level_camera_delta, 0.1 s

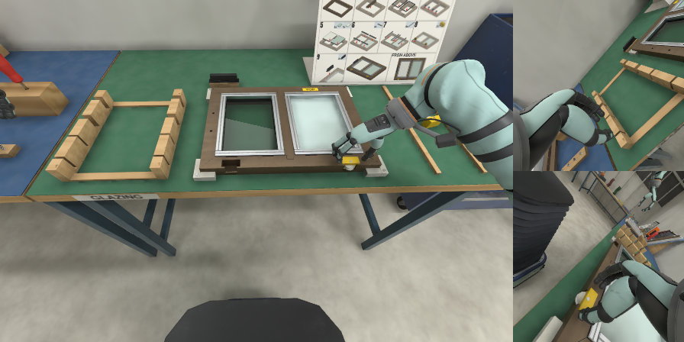R 226 382 299, -1 100 -1, -100 -1 -2, 47, tips 13 7 105, 18 67 105, 3 67 105. L -411 227 250, 0 100 0, 3 0 -100, 24, tips 13 -21 105, 17 -58 105, 3 -58 105. Base. Camera 431, 0 83 56, 100 -1 0

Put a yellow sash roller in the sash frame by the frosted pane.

R500490499500500500508t500498500i500505500m500505500 L500500500500500500499t500500500i500500500m500499500 B500500500
